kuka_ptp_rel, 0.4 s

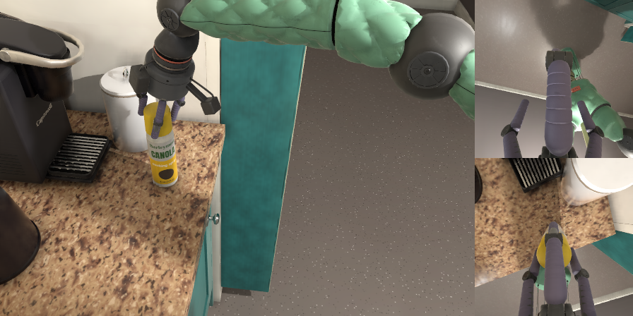R joints 64 51 -4 34 -9 63 -28, 346 -901 164, 13 -28 -95, -59 -79 15, 55. L joints -33 26 8 80 -17 77 39, 494 -38 345, 0 0 -100, 0 -100 0, 102. Torso joints 306. Camera 634 -316 669, -47 -56 -69, -78 62 3

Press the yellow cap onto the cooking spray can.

R: PTP_REL {A1 0.18, A2 0.37, A3 0.47, A4 0.26, A5 0.03, A6 -1.09, A7 0.00}
R: GRIP(40.9)
L: PTP_REL {A1 -0.04, A2 0.13, A3 -0.02, A4 -0.12, A5 -0.01, A6 0.05, A7 0.03}
